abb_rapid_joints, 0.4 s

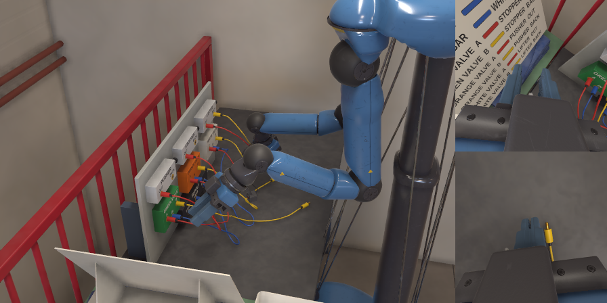R joints -4 -3 90 -20 -101 124, 362 -272 67, -22 -36 -91, -86 51 0, 2. L joints 28 -16 136 0 -72 0, 430 401 310, 66 35 -67, 47 -88 0, 28. Torso joints 806. Base. Camera 32 1381 1157, 25 -81 -53, -96 -28 -3
T_ROB_R: MoveAbsJ [-4.2,-3.1,89.6,-20.4,-100.9,123.6], vmax, fine, tool0;
T_ROB_R: g_MoveTo 2.0;
T_ROB_L: MoveAbsJ [27.9,-15.8,136.1,-0.2,-72.2,0.1], vmax, fine, tool0;
T_ROB_L: g_MoveTo 28.2;
Set_torso [806.4];
Set_base [0.0,0.0,0.0];

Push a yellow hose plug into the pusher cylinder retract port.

T_ROB_R: MoveAbsJ [-4.3,-3.2,89.1,-20.3,-100.2,123.9], vmax, fine, tool0;
T_ROB_R: g_MoveTo 6.0;
T_ROB_L: MoveAbsJ [28.0,-15.7,136.1,-0.2,-72.3,0.1], vmax, fine, tool0;
Set_base [0.1,0.0,0.0];
